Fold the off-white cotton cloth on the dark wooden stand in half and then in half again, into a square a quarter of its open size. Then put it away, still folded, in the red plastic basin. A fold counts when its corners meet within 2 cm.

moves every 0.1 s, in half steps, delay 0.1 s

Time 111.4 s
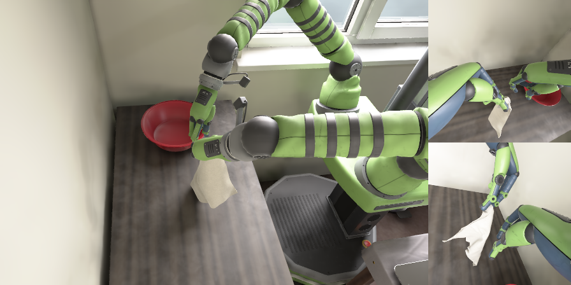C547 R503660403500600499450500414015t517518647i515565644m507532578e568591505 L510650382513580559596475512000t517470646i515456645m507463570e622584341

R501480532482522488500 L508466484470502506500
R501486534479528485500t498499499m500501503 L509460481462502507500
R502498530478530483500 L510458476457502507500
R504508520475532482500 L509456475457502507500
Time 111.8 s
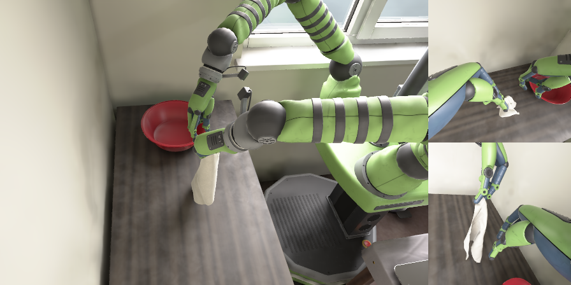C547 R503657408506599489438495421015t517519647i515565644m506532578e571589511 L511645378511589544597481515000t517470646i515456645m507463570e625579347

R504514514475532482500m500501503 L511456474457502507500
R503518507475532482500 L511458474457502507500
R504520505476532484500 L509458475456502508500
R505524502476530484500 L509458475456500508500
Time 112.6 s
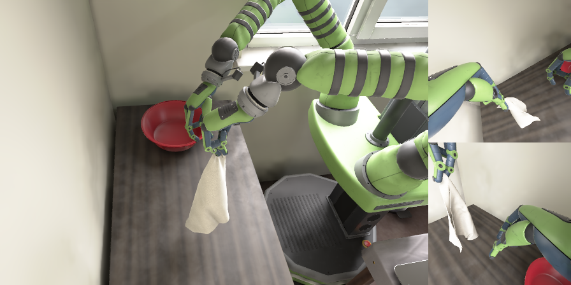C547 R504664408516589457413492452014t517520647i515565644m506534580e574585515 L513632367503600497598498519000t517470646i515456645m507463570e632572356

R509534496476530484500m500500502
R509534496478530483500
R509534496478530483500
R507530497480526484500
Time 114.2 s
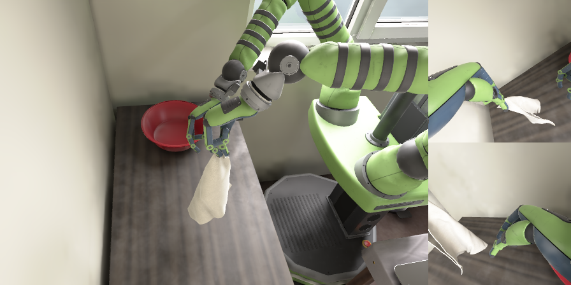C547 R506674405512573433402500482012t517522647i515565644m506534581e577583509 L513631365502600490598500518000t517470646i515456645m507463570e632571357

hold
hold
hold
hold
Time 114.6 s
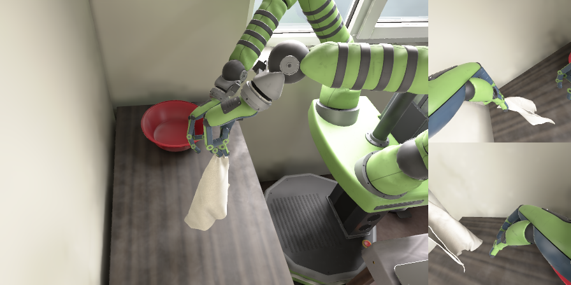C547 R506674405512573433402500482012t517522647i515565644m506534581e577583509 L513631365502600490598500518000t517470646i515456645m507463570e632571357

Rm499500502
hold
hold
hold
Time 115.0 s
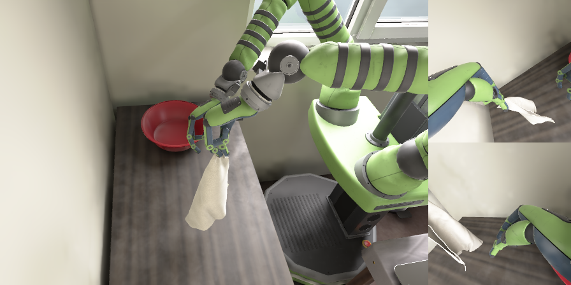C547 R506674405512573433402500482012t517522647i515565644m505534582e577583509 L513631365502600490598500518000t517470646i515456645m507463570e632571357

hold
hold
Rm500501500
Rm500500499
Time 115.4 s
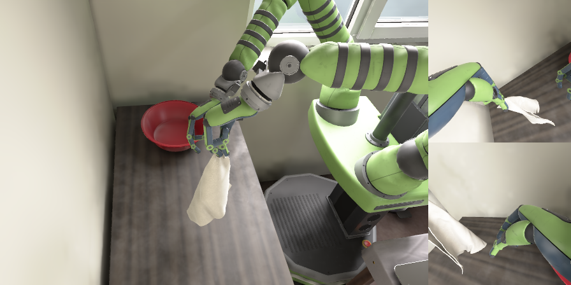C547 R506674405512573433402500482012t517522647i515565644m505534583e577583509 L513631365502600490598500518000t517470646i515456645m507463570e632571357

hold
Rt499495499
hold
hold
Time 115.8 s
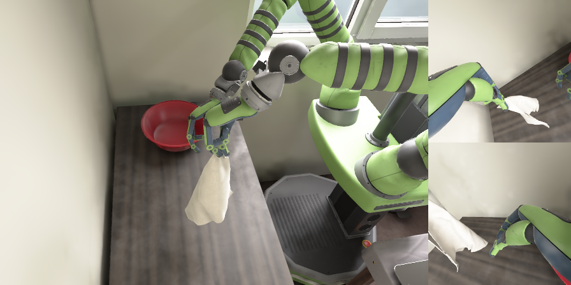C547 R506674405512573433402500482012t517522647i515565644m505534582e577583509 L513631365502600490598500518000t517470646i515456645m507463570e632571357

hold
Rt499496499
hold
Rt498497500m501500499
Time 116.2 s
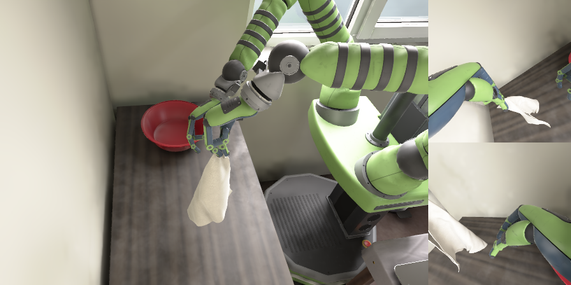C547 R506674405512573433402500482014t517521647i515565644m505534582e577583509 L513631365502600490598500518000t517470646i515456645m507463570e632571357

Rt498497500
hold
Rm501500500
hold
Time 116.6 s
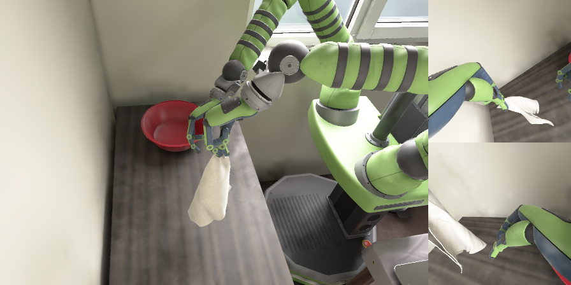C547 R506674405512573433402500482016t516518647i515565644m506533581e577583509 L513631365502600490598500518000t517470646i515456645m507463570e632571357

Rt499499499
Rm500500501
hold
hold
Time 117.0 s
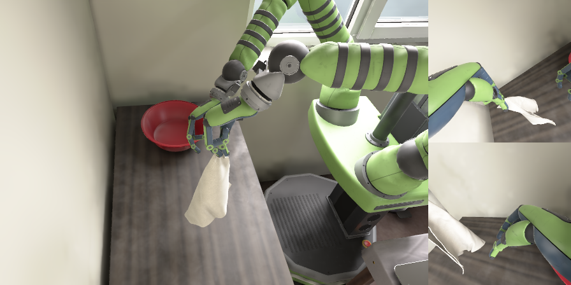C547 R506674405512573433402500482014t517520647i515565644m506533581e577583509 L513631365502600490598500518000t517470646i515456645m507463570e632571357

Rt499497499
hold
hold
hold
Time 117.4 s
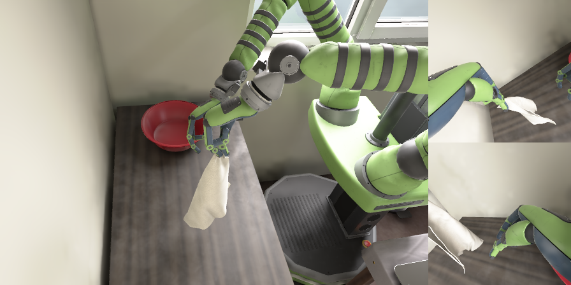C547 R506674405512573433402500482014t516520647i515565644m506533582e577583509 L513631365502600490598500518000t517470646i515456645m507463570e632571357

Rm500501501
hold
hold
hold
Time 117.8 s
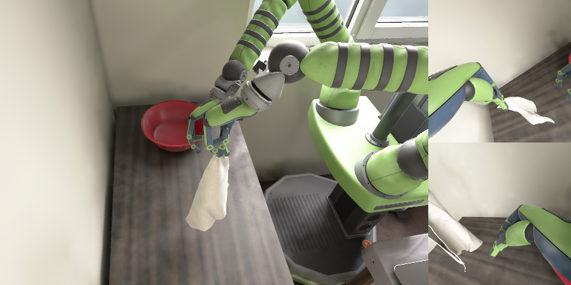C547 R506674405512573433402500482014t516520647i515565644m506534582e577583509 L513631365502600490598500518000t517470646i515456645m507463570e632571357

Rt499497498
hold
hold
hold
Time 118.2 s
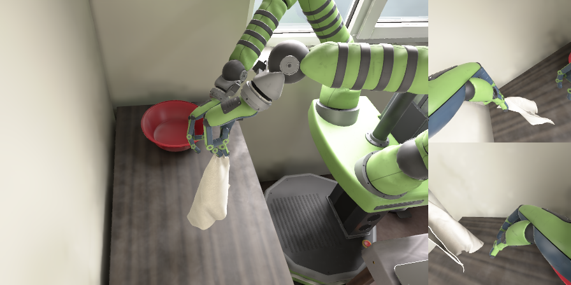C547 R506674405512573433402500482012t517522647i515565644m506534582e577583509 L513631365502600490598500518000t517470646i515456645m507463570e632571357

hold
hold
hold
hold
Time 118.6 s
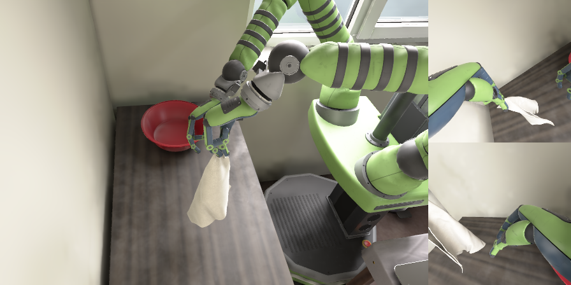C547 R506674405512573433402500482012t517523647i515565644m506534582e577583509 L513631365502600490598500518000t517470646i515456645m507463570e632571357

hold
hold
hold
hold
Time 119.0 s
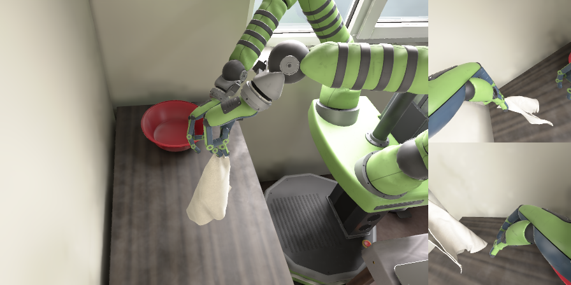C547 R506674405512573433402500482012t517523647i515565644m506534582e577583509 L513631365502600490598500518000t517470646i515456645m507463570e632571357

hold
hold
hold
hold
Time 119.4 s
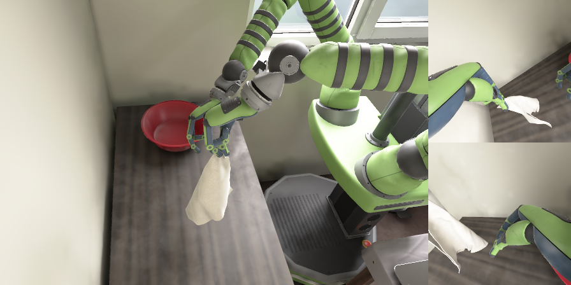C547 R506674405512573433402500482012t517523647i515565644m506534582e577583509 L513631365502600490598500518000t517470646i515456645m507463570e632571357

hold
hold
hold
hold
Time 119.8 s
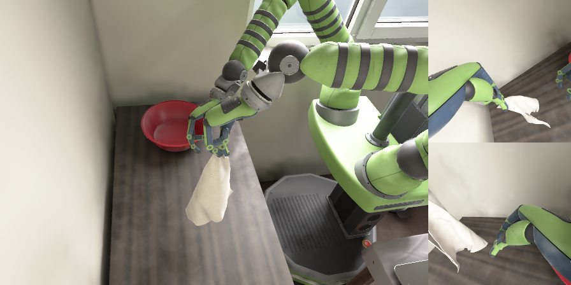C547 R506674405512573433402500482012t517523647i515565644m506534582e577583509 L513631365502600490598500518000t517470646i515456645m507463570e632571357

hold
hold
Rt499494498
hold
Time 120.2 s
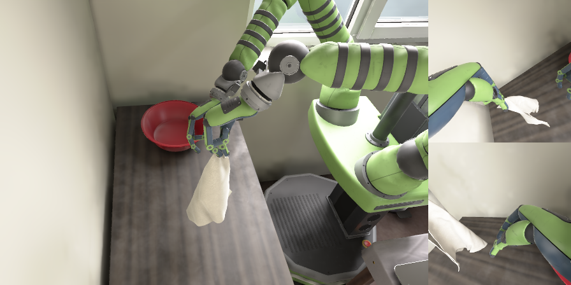C547 R506674405512573433402500482012t517523647i515565644m506534582e577583509 L513631365502600490598500518000t517470646i515456645m507463570e632571357

hold
hold
hold
hold
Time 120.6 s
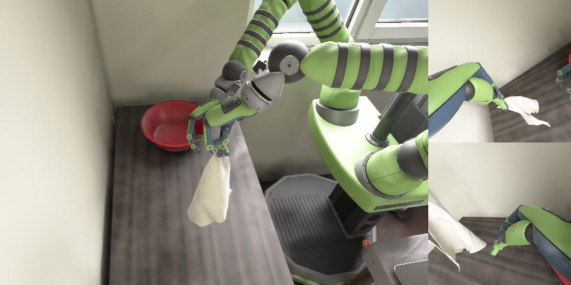C547 R506674405512573433402500482012t517523647i515565644m506534582e577583509 L513631365502600490598500518000t517470646i515456645m507463570e632571357

hold
hold
hold
hold
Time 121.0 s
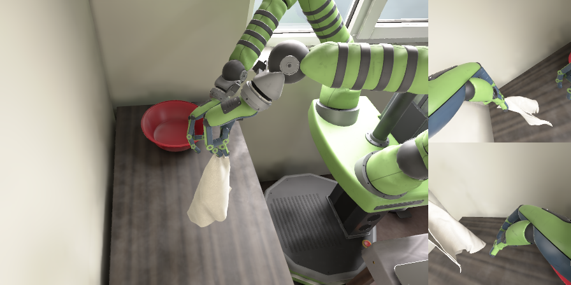C547 R506674405512573433402500482012t517523647i515565644m506534582e577583509 L513631365502600490598500518000t517470646i515456645m507463570e632571357

hold
hold
hold
hold
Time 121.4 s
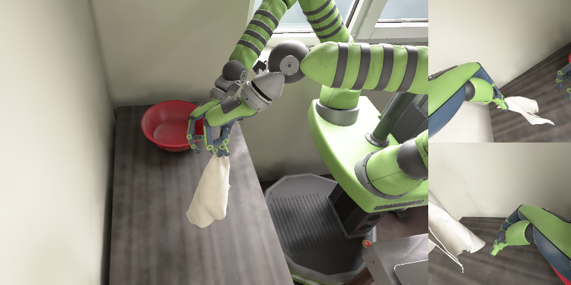C547 R506674405512573433402500482012t517523647i515565644m506534582e577583509 L513631365502600490598500518000t517470646i515456645m507463570e632571357

hold
hold
hold
hold
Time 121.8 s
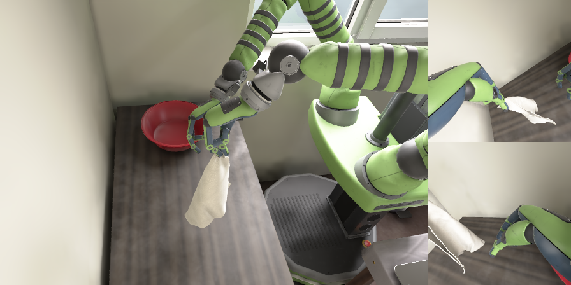C547 R506674405512573433402500482012t517523647i515565644m506534582e577583509 L513631365502600490598500518000t517470646i515456645m507463570e632571357

hold
hold
hold
hold
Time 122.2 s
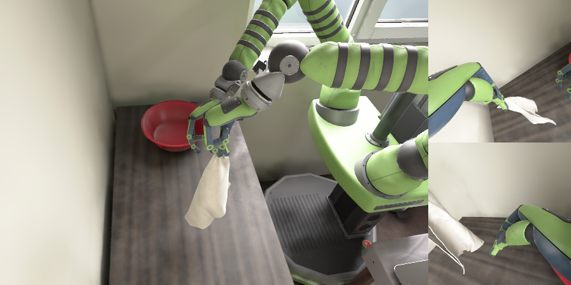C547 R506674405512573433402500482012t517523647i515565644m506534582e577583509 L513631365502600490598500518000t517470646i515456645m507463570e632571357

hold
hold
hold
hold
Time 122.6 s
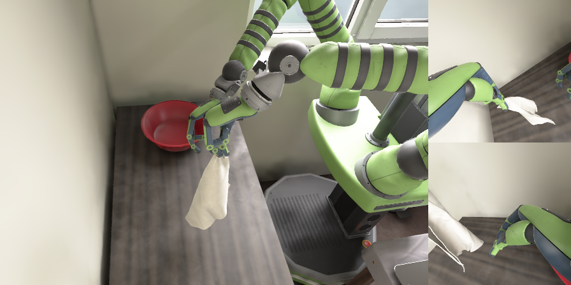C547 R506674405512573433402500482012t517523647i515565644m506534582e577583509 L513631365502600490598500518000t517470646i515456645m507463570e632571357

hold
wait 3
R511504495499506498500t499496498i500498500
R520508490496514495500
R531514481493524494500i500498500
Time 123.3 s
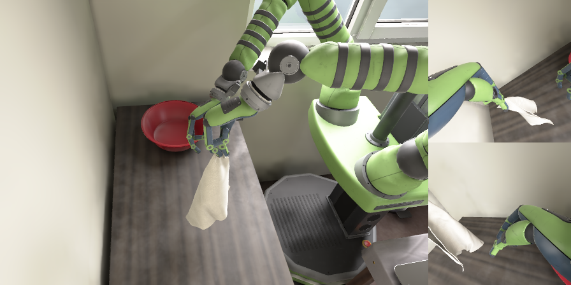C547 R507674404511573433401500484010t517524647i515564644m506534582e578582506 L513631365502600490598500518000t517470646i515456645m507463570e632571357

R537516476491532493500
R544518471491538493500
R546520470490542491500
R545520468490542491500
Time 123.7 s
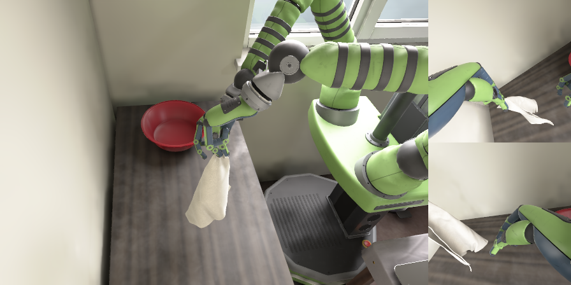C547 R512677400504569428400504499009t517525647i515563644m506534582e585578495 L513631365502600490598500518000t517470646i515456645m507463570e632571357

R545522468488542492500e578490385
R545520468489542494500e580496386
R547522467491542493500e585502388
R545520468491540493500e586508395
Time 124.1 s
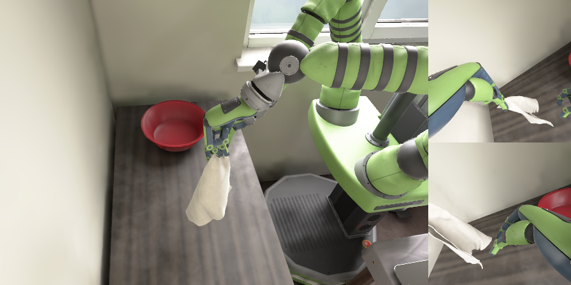C547 R519681393487564424404511526009t517525647i515563644m506534582e601575473 L513631365502600490598500518000t517470646i515456645m507463570e632571357

R542520471491538493500e585514402
R535516475492532492500
R527510482494524496500
R517506489497514497500
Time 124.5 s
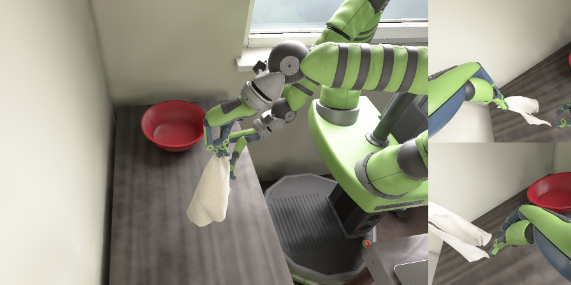C547 R525684389474561425412517544009t517525647i515563644m506534582e614577458 L513631365502600490598500518000t517470646i515456645m507463570e632571357

hold
R503500501
hold
hold
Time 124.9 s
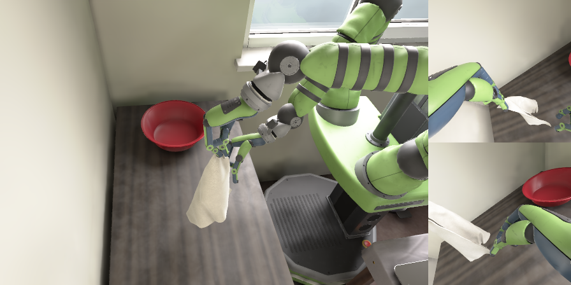C547 R526685387471560426414518548009t517525647i515563644m506534582e616578456 L513631365502600490598500518000t517470646i515456645m507463570e632571357

hold
hold
R502498504
hold
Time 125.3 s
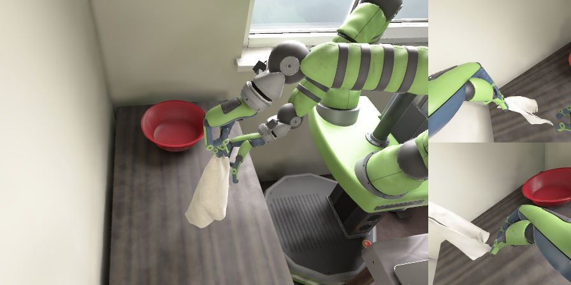C547 R526685387471560426414518548009t517525647i515563644m506534582e616578456 L513631365502600490598500518000t517470646i515456645m507463570e632571357

hold
hold
hold
hold
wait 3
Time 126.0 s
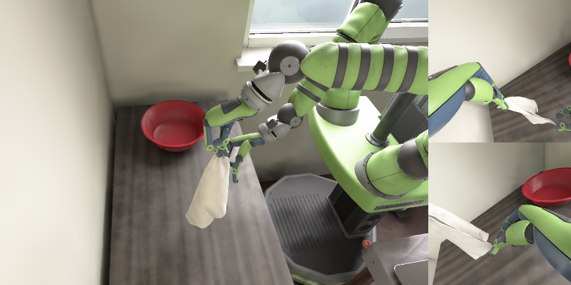C547 R526685388471560426414518548009t517525647i515563644m506534582e616578456 L513631365502600490598500518000t517470646i515456645m507463570e632571357

hold
hold
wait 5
R498504494
R496512486
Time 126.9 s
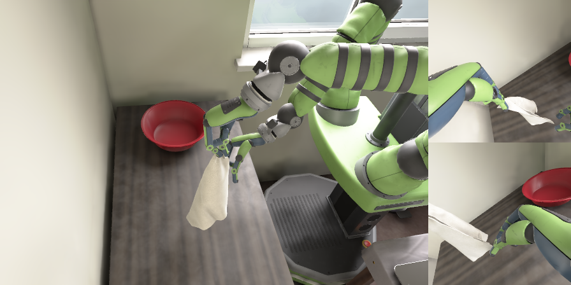C547 R526685387471560426414518548009t517525647i515563644m506534582e616578456 L513631365502600490598500518000t517470646i515456645m507463570e632571357

R493516479
R493518479
R493516479
R496516480
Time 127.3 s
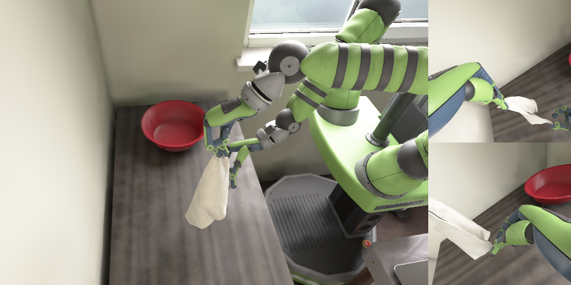C547 R525688384471560426414518548009t517525647i515563644m506534582e615581452 L513631365502600490598500518000t517470646i515456645m507463570e632571357

R498510486
R500504494
hold
hold
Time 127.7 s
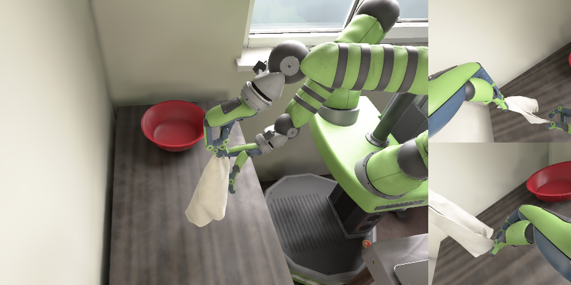C547 R524690382471560426414518548009t517525647i515563644m506534582e614583450 L513631365502600490598500518000t517470646i515456645m507463570e632571357

hold
Rt499505498i500495500
hold
Rt499505498i500495500
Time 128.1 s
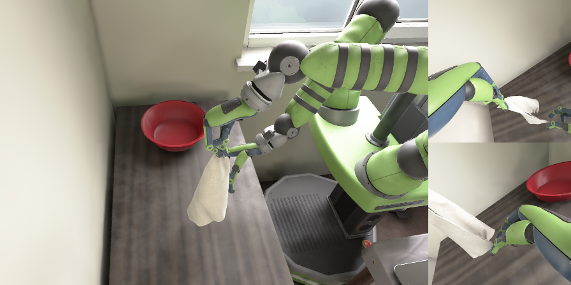C547 R524690382471560426414518548000t518532646i515559644m506535582e614583450 L513631365502600490598500518000t517470646i515456645m507463570e632571357

Rt498505498i500495500
Rt498503498i500495500
Ri500495500
Rt498502499i499495500
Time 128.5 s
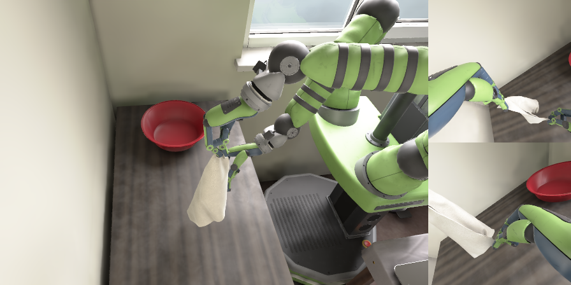C547 R524690382471560426414518548000t517540645i516555644m506534583e614583450 L513631365502600490598500518000t517470646i515456645m507463570e632571357

Ri499494500m500499499
Ri500493499
Ri501491499
Rt499504499i501493497
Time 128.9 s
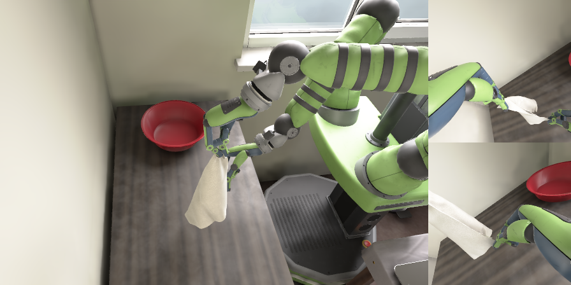C547 R524690382471560426414518548000t516540645i515552646m506534582e614583450 L513631365502600490598500518000t517470646i515456645m507463570e632571357

Rt499511498i502487494m500500496
Rt500518497i503481491
Rt500518497i503480491m500500496
Rm500500496
